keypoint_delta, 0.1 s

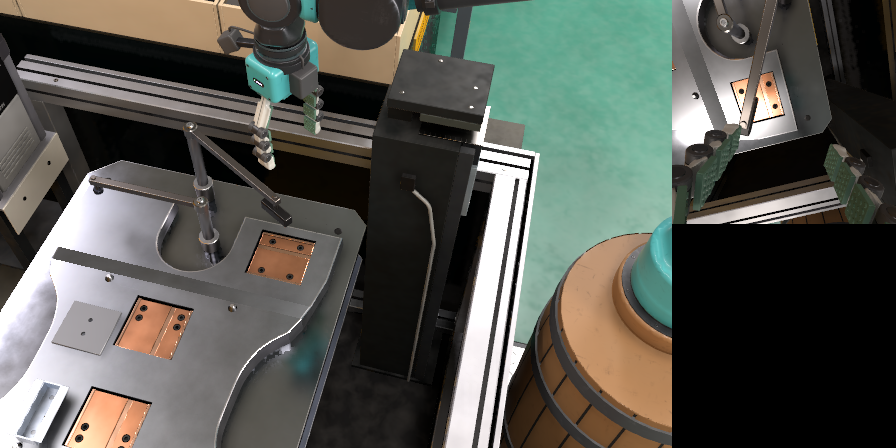R -66 739 698, 1 100 1, 68 -1 74, 78. Camera 990, 0 80 60, 100 0 0

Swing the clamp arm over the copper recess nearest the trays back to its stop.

R467509492499498504497500493
